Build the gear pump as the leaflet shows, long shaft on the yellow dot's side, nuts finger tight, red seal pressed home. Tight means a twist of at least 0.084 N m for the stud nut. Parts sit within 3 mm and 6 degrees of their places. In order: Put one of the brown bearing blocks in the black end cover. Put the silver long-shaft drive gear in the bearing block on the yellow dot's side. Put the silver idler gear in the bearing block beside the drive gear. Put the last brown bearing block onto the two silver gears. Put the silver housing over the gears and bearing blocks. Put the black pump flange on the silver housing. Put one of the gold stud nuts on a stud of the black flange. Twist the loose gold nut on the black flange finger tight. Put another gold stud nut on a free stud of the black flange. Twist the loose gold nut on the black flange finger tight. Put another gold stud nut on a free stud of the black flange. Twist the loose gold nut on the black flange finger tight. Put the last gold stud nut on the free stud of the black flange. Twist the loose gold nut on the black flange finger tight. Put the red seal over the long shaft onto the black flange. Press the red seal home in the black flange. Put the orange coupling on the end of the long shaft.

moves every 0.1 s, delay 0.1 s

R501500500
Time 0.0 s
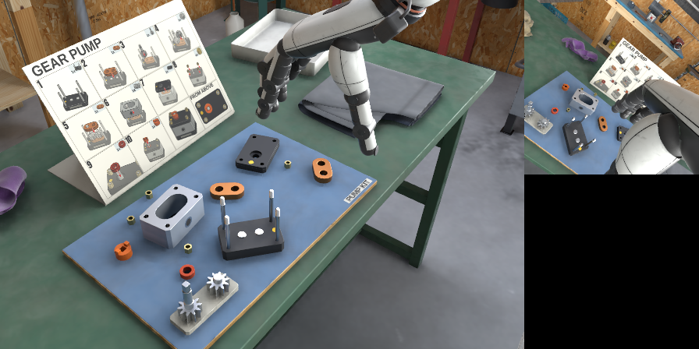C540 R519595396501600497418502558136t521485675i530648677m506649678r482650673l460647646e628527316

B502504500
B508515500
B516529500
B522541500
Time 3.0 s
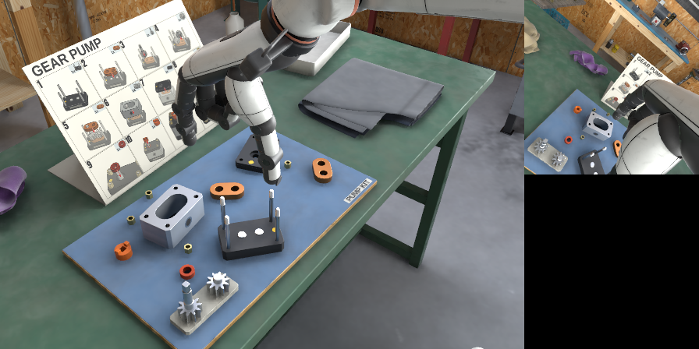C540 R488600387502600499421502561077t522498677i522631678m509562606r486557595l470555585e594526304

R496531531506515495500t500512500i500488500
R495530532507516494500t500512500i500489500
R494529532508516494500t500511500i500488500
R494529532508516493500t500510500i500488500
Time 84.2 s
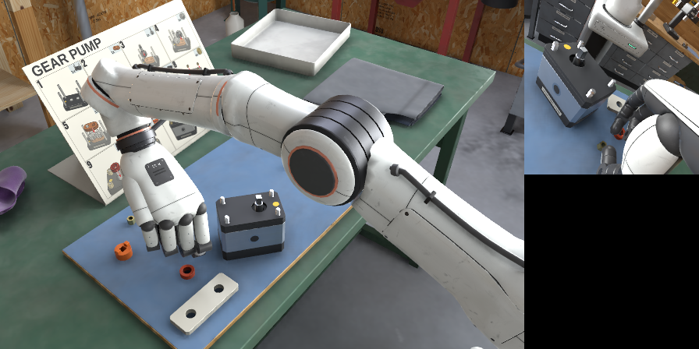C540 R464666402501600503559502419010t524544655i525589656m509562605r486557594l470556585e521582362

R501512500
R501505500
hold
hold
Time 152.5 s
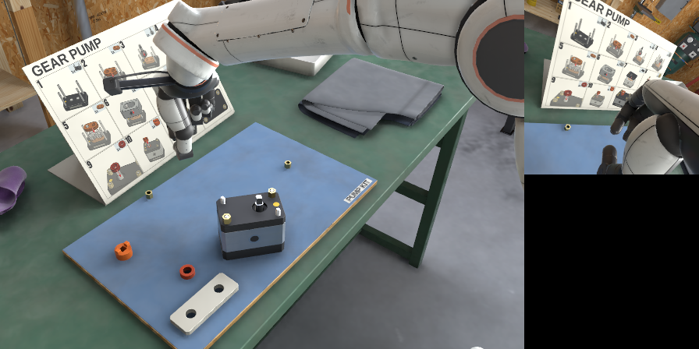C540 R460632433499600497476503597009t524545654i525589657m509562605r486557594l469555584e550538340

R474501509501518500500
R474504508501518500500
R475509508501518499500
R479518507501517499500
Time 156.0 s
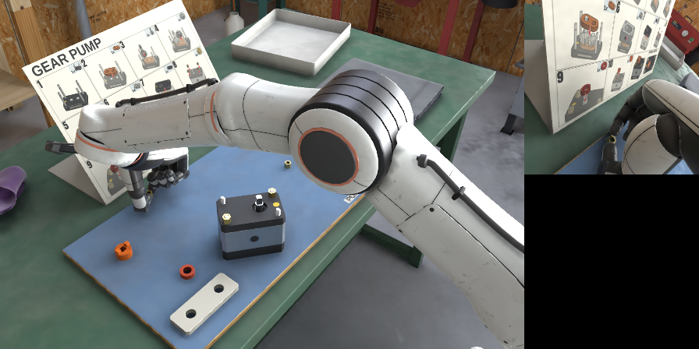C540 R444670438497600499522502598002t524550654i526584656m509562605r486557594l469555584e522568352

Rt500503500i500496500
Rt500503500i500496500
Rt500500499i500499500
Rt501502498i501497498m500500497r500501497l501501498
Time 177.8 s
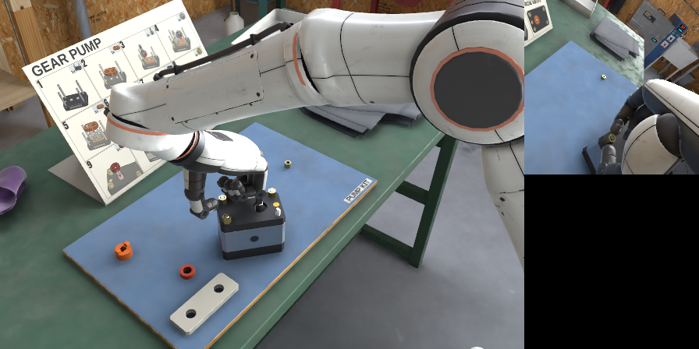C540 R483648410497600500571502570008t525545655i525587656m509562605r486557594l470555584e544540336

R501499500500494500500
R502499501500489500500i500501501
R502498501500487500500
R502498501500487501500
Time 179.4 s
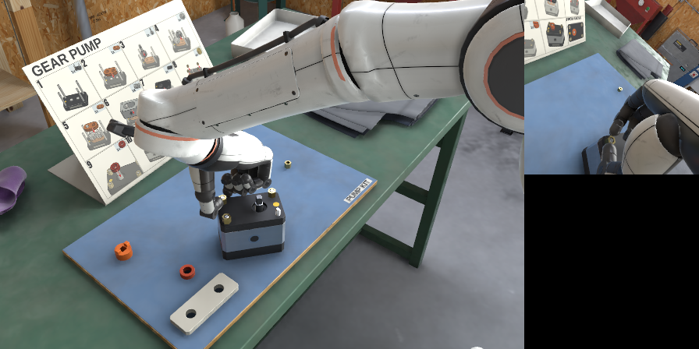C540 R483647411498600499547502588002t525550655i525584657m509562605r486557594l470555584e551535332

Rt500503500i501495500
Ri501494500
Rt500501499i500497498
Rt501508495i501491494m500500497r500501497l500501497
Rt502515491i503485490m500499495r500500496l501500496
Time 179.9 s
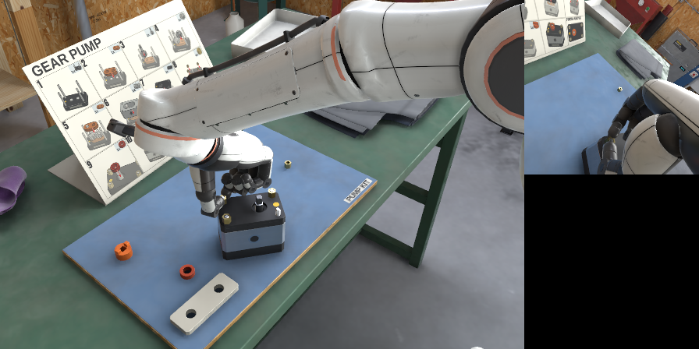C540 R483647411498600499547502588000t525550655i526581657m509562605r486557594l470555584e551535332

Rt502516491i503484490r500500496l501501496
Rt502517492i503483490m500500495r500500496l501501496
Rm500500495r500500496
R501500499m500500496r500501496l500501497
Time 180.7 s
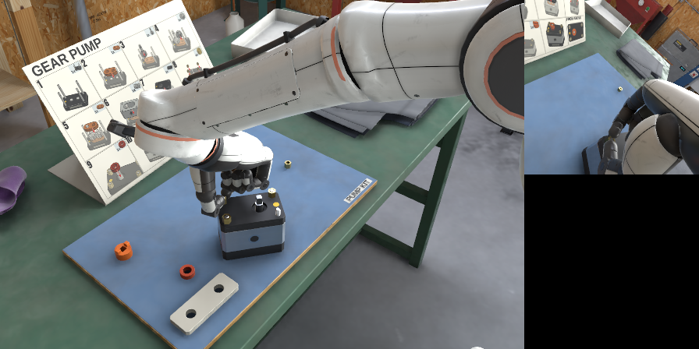C540 R483647411498600499547502588000t525552654i526580656m509562593r486558583l470558575e551535332

Rm500502498r499502498l500501498
hold
hold
R501500499500506500500m500501499r500502499
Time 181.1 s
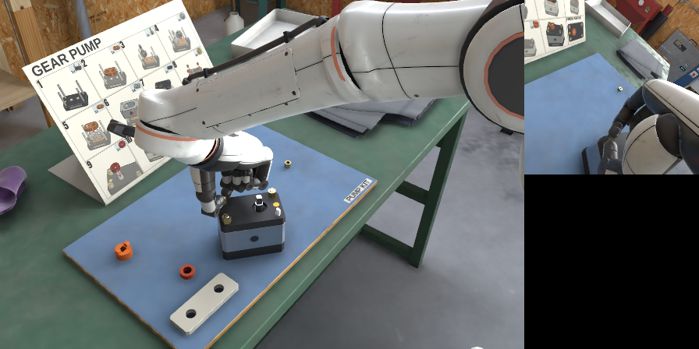C540 R483647411498600499547502588000t525552654i526580656m509563590r486560580l469559573e551535332

R501500499500512500500
R501500499500515500500
R501501499500515500500
R501501499500515500500
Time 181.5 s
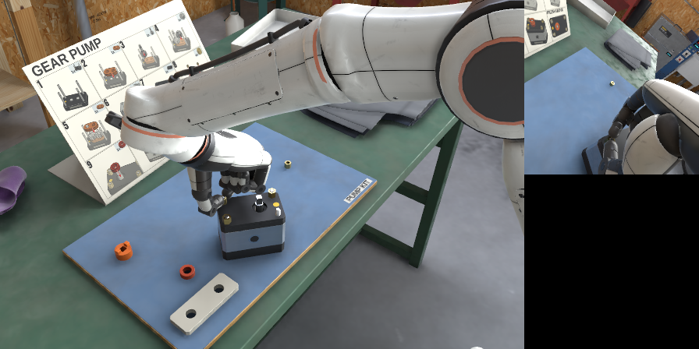C540 R483647411497600500564502577000t524552654i526580656m509564589r486561579l469559572e546538334

R501500499500515500500
R501501499500515500500
R501501499500515500500
R501501499499515500500
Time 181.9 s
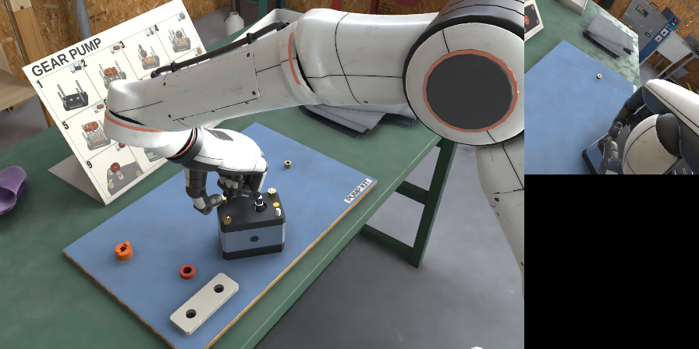C540 R483647410497600501579502561000t524552654i526580656m509564589r486561579l469559572e541542337

R501501499499514500500
R501501499500515500500
R501501499500514500500
R501499500500498500500
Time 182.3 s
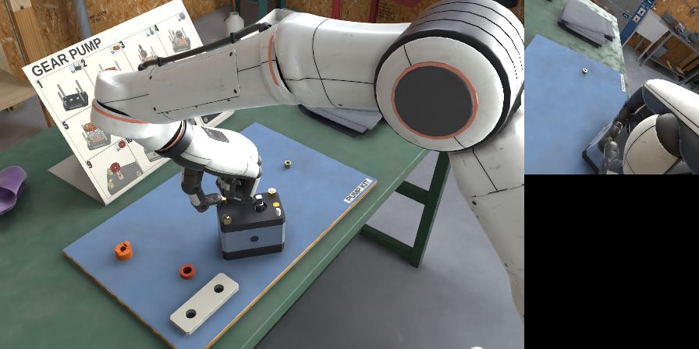C540 R482647410497600501590502543000t523552654i526580657m509564589r486561579l469559572e537546341

hold
hold
hold
hold
R501500500500506500500
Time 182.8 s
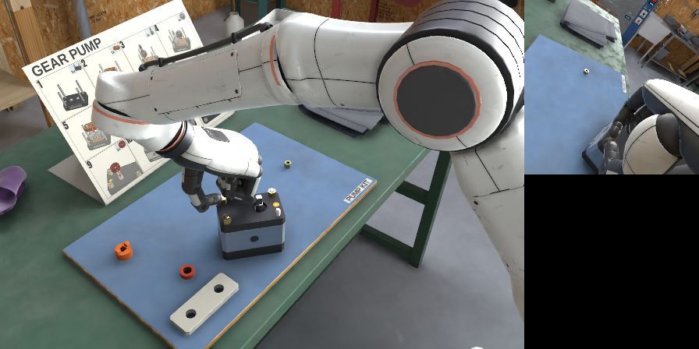C540 R483647410497600501587502549000t523552654i526580657m509564589r486561579l469559572e539544340

R501501500500512500500
R501502500500514500500
R501502499499514500500
R501502499499514500500
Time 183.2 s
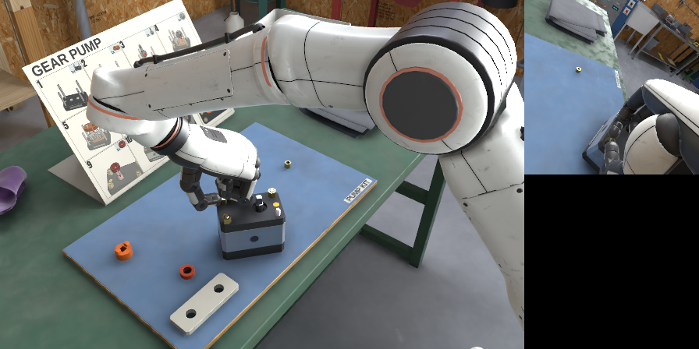C540 R482647410497600501595502532000t522552654i526580657m509564589r486561579l469559572e535548343

R501502499500513500500
R501502499500509500500t507517492i503482490
hold
R501502500
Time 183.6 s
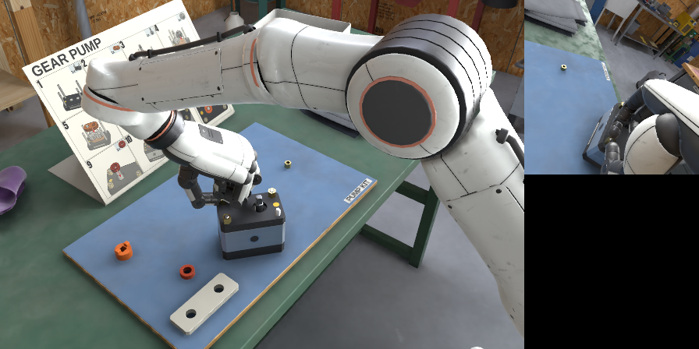C540 R482647410497600502598502520000t521552654i527580657m509564589r486561579l469559572e534551345

hold
R501502500500501500500
R501502500500507500500
R501502500499512500500
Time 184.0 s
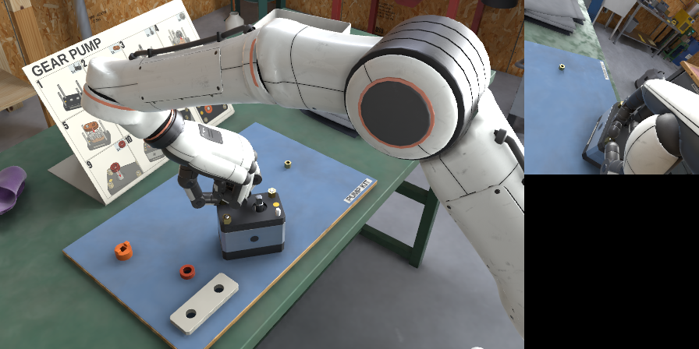C540 R482647410497600502599502516000t521552654i527580657m509564589r486561579l469559572e533551346

R501502500499509500500
Rt509518491
R502502500500501500500
hold
R501499500500500500500
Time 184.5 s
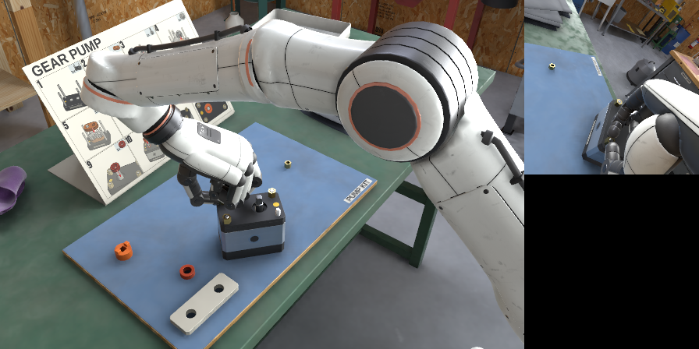C540 R482647410497600502600502509000t521552654i527580657m509564589r486561579l469559572e532553347

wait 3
R501499500
hold
hold
Rt509518491i502483490
Rt509517491
R501500500t504508496i501492496
R501502502t499500500i501500500
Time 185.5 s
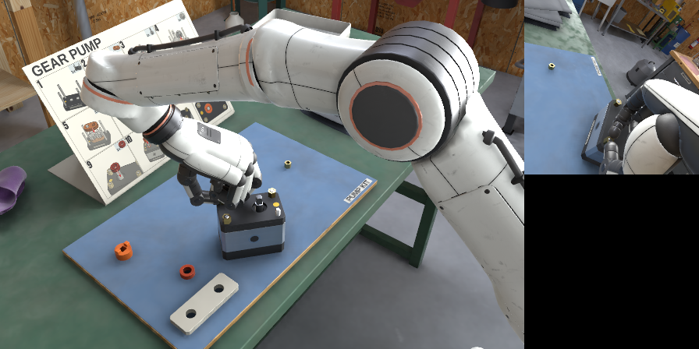C540 R482647410497600502600502509000t523551654i526580656m509564589r486561579l469559572e532553347

R501503502500501500500t499499500i501501500
Rt500498500i501502500
Rt500498500i500502500
Rt501497500i500503500
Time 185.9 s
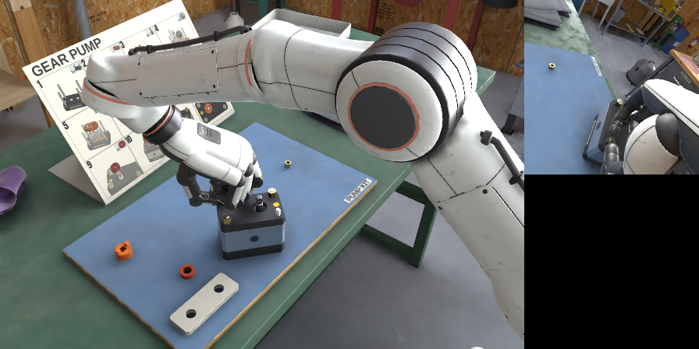C540 R482648411498600502600502508003t521549654i527583656m509564589r486561579l469559572e532553347

Rt502494500i499507500m500498507r500500504l500499502
Rt503494500i499506500m500499508r500499506l501497507
Rt502498500i499503500m500500508r500498507l500498506
Ri499500500m499500508r499498507l501499507
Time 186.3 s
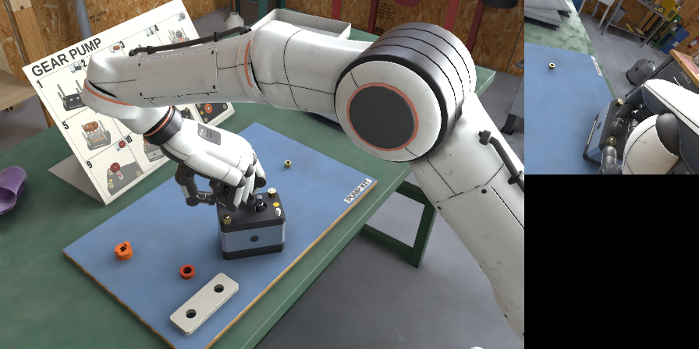C540 R482648411498600502600502508011t524543654i526589656m509563598r486559587l468557579e532553347

Rm499499507r500498506l501499506
R500498499t500501500m500499505r500498505
R501493500m500500503r500499503
R502485502l501500501
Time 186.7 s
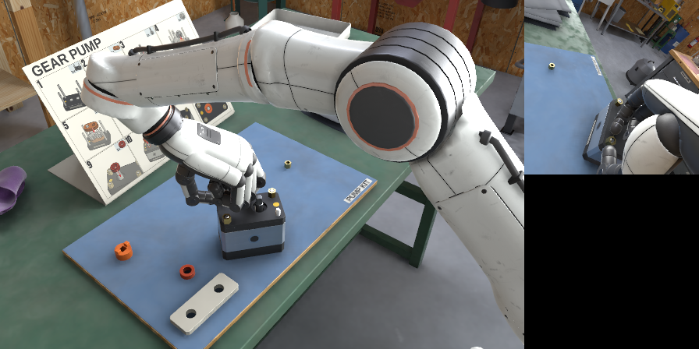C540 R482646411498600502600502508009t524545654i525589656m509562605r486557593l469556584e532553347

R508483511500498500500r500500501
R516490523500496500500
R523498535500493500500
R527502542500489500500
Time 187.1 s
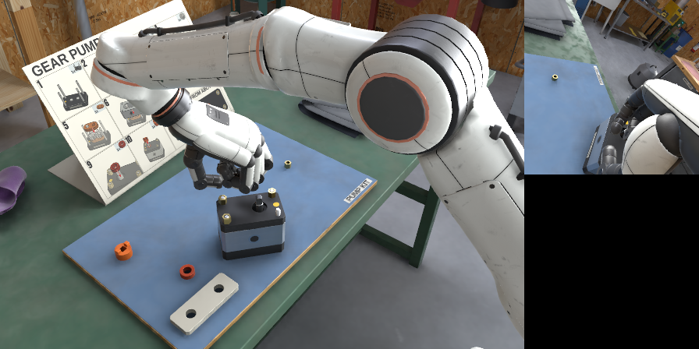C540 R488643420498600501599502514009t524545654i525589656m509562605r486557594l470556585e536552349

R528503544500487500500
R527505544501487500500
R527506544501487500500
R526505542501486500500
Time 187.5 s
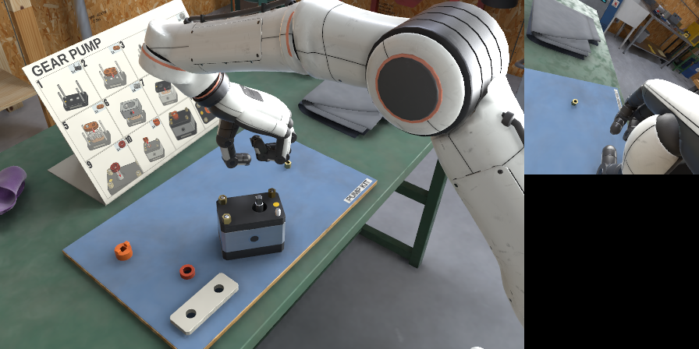C540 R501646441497600499593503535009t524545654i525589656m509562605r486557594l470556585e541551355

R527505541502486500500
R528507541502487500500
R525511537502488500500
R518517530502491501500
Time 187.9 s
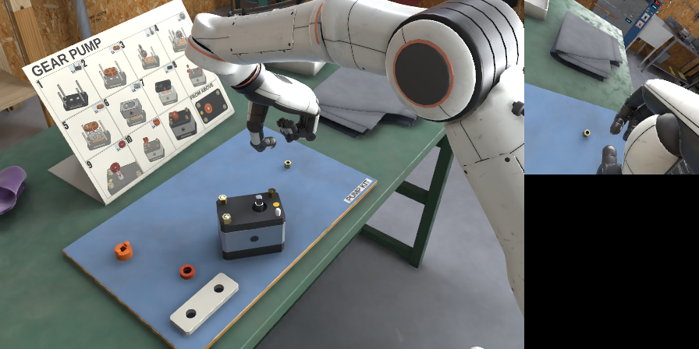C540 R511649457498600499586502551009t524545654i525589656m509562605r486557594l470556585e547551360

R511521518502494501500
R506524508
R501518501
hold
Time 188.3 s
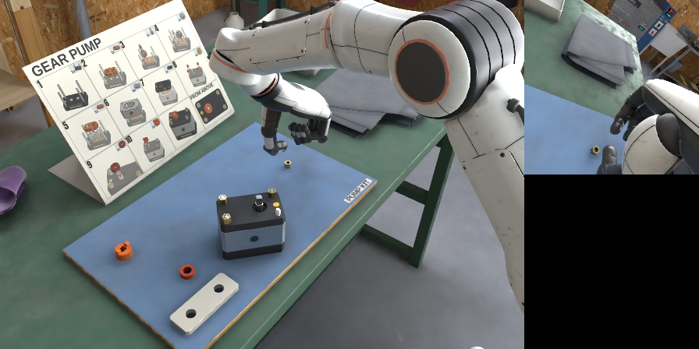C540 R514658462497600500583503556009t524545654i525589656m509562605r486557594l470556585e547554363

R500500499
hold
hold
R500505498
R500512498
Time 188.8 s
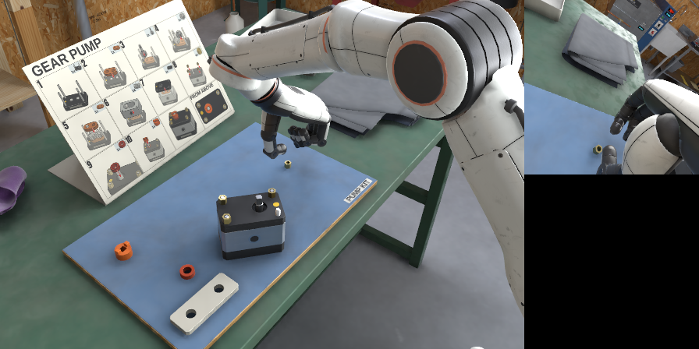C540 R514659462497600501583502556009t524545654i525589656m509562605r486557594l470556585e547554363

R500518498
R500520498500500500500
R499517498
R499513499
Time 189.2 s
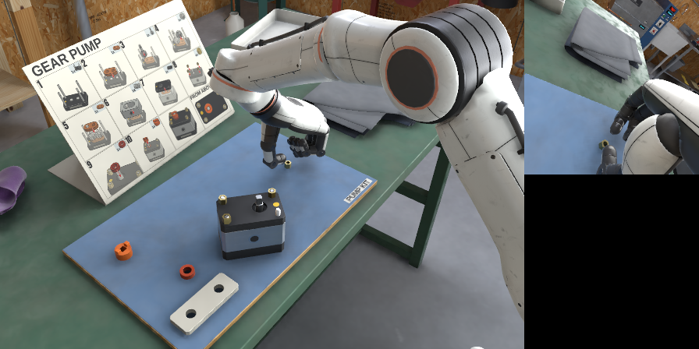C540 R514667461497600500583502556009t524545654i525589656m509562605r486557594l470556585e545557365

R500507499
hold
hold
Rt500503500i500497500
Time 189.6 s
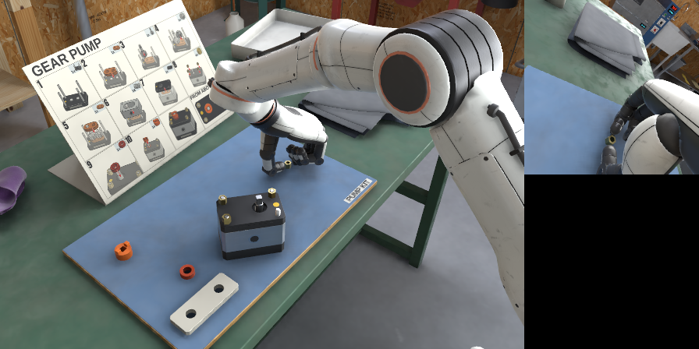C540 R514670461497600500583502556009t524545654i525589656m509562605r486557594l470556585e545557366

Rt500505500i500495500
hold
Rt500503500i500495500
Rt500502500i500495500
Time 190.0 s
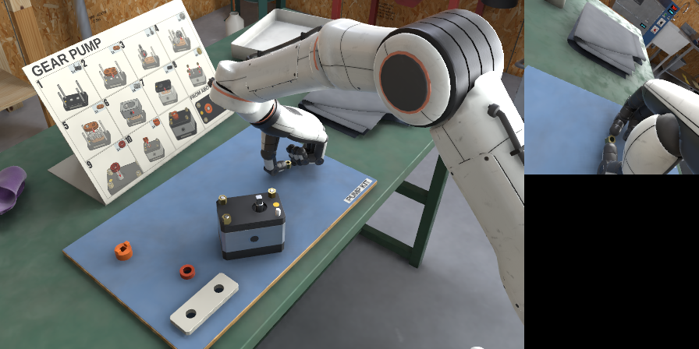C540 R514670461497600500583502556002t524550654i525583657m509562605r486557594l470556585e545557366

Rt500502500i500495500
Rt500498500i500499500
Rt500501499i500498499m500500499r500500499l500500499
Rt501504498i501496497m500500496r500500496l500500496
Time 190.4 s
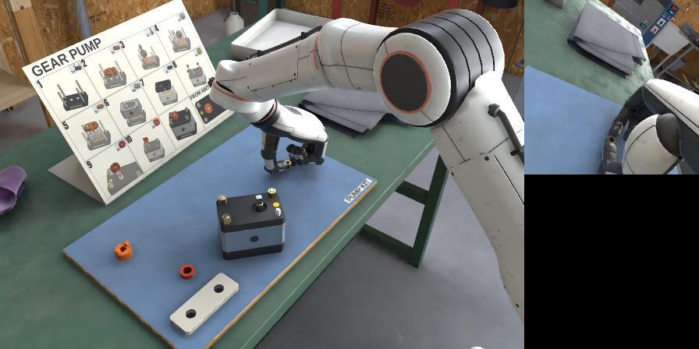C540 R514670461497600500583502556001t524549654i526582657m509562605r486557593l470556585e545557366

Rt501505498i501495497m500500495l501500496
Rm500500495r500500496l501501496
Rt501505498i501495498m500500496r500500496l501501496
Rm500500496r500501496
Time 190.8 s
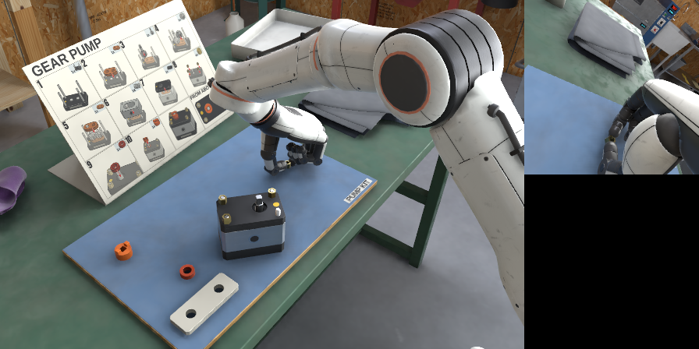C540 R514670461497600500583502556000t524551654i526580656m509562598r486557588l470557579e545557366

Rm500500496r500501496l500501497
Rm500500496r500501496l500501497
R501497500m500500496r499501496l500501497
R501491500m500500496r499501496l500501497
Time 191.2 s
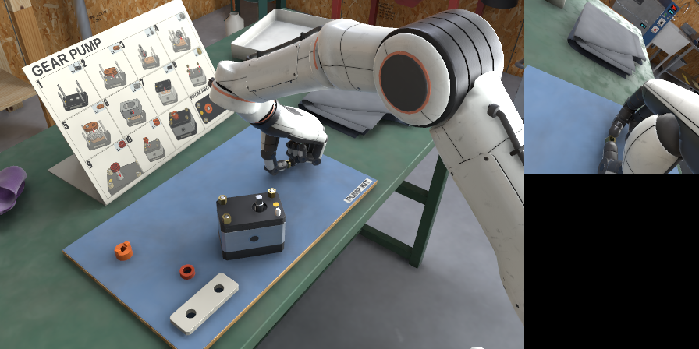C540 R514669461497600500583502556000t525551654i526580656m509562593r486558583l470558575e545557366

R500482500
R501470498m500502498r500502498l500501498
R501462493500498500500
R499463480500494500500
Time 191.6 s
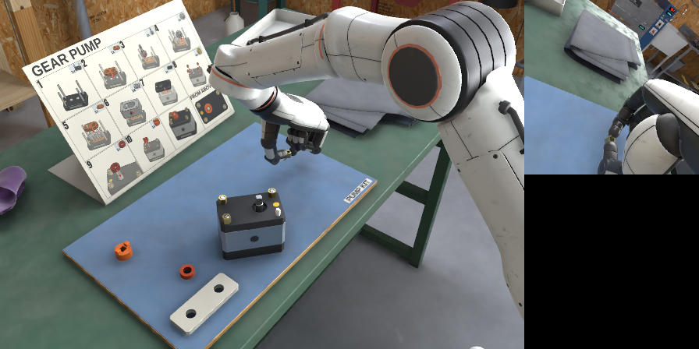C540 R514658461497600501582502557000t525551654i526580656m509564590r486560580l469559572e547552362

R497468467500489499500
R496476462500485499500
R496484462499483500500
R497487461499482500500
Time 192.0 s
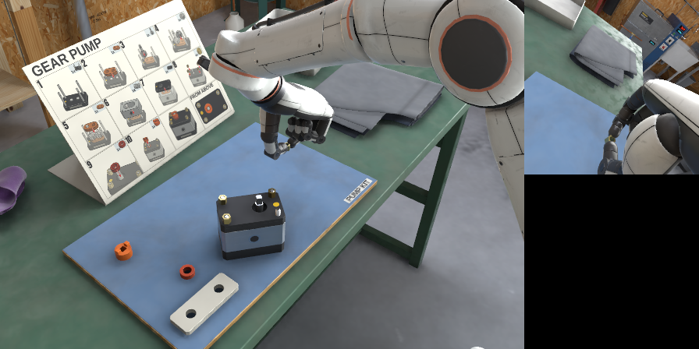C540 R512647443497600500566502575000t525551654i526580656m509564590r486560580l469559572e554539347

R497487461499481500500
R497488462499481500500
R497489463499482500500
R498490463499482500500
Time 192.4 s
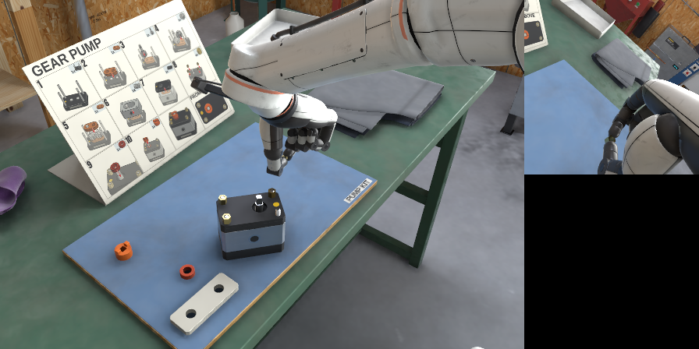C540 R510642427498600499542501591000t525551654i526580656m509564590r486560580l469559572e564530332

R498490462499482500500
R498489462499482501500
R497489463499482501500
R497494465499485500500
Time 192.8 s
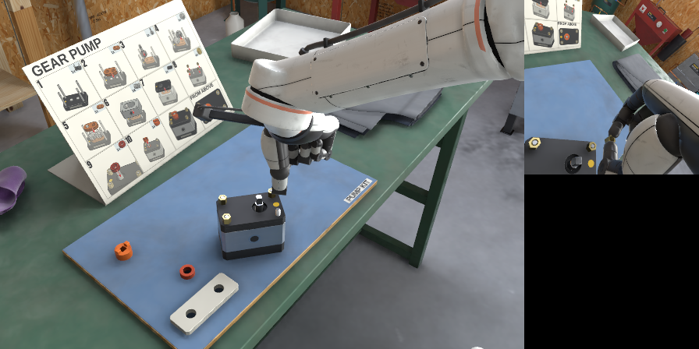C540 R509638413498600499519501598000t525551654i526580656m509564590r486560580l469559572e577526319

R497500470499490500500
R498508482499495501500
R500513493
R500511499498500500500
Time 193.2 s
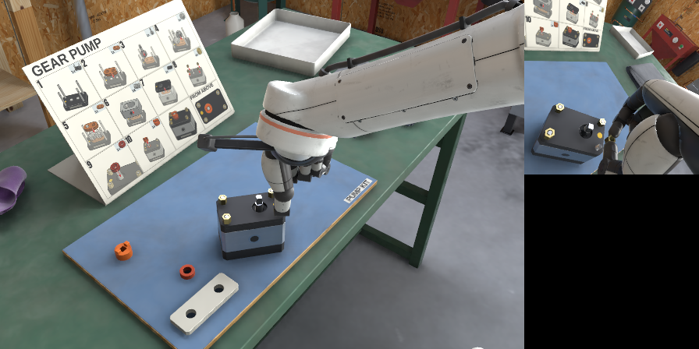C540 R508641404498600499509501600000t525551654i526580656m509564590r486560580l469559572e580525315

R500503501499500500500
hold
R501499500
hold
R500503499501500500500
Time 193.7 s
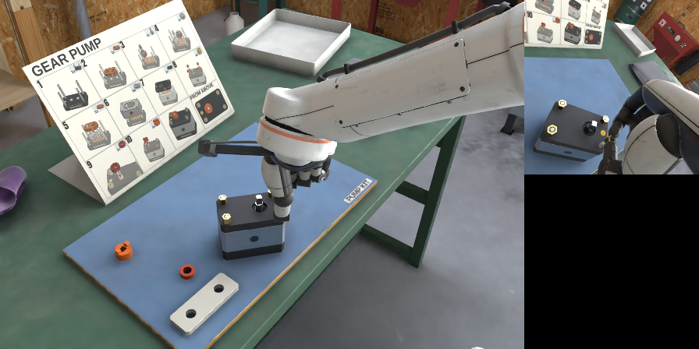C540 R508642404498600498509502600000t525551654i526580656m509564590r486560580l469559572e580526316

R499506498502500500500
R499508498
R500508499
R500508500
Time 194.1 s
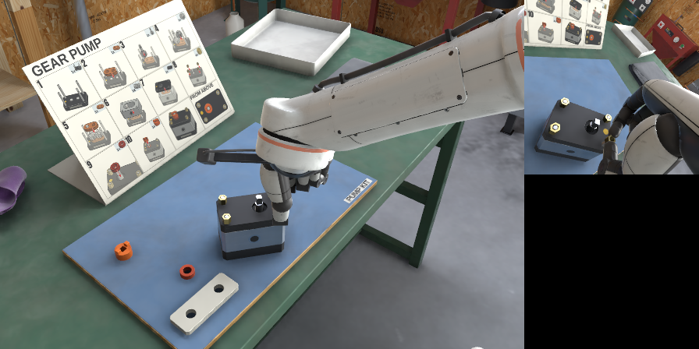C540 R508645404498600500509501600000t525551654i526580656m509564590r486560580l469559572e578526317

R501506500500502500500
R501503500501508500500
R500501499501514500500
R500500498500517500500
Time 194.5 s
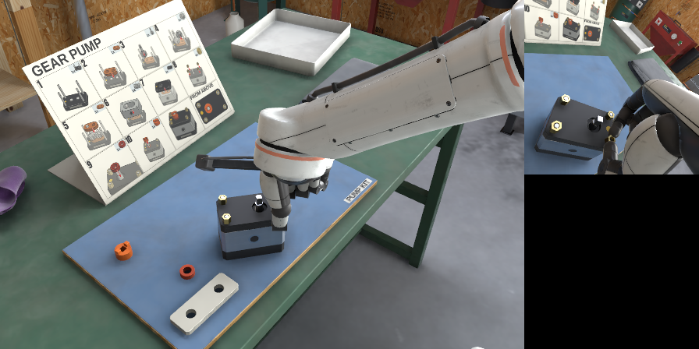C540 R508647404498600500517500599000t524551654i526580656m509564590r486560580l469559572e575526319

R500500499500518500500
R500501499500517500500
R499501499500517499500
R499500499499517499500
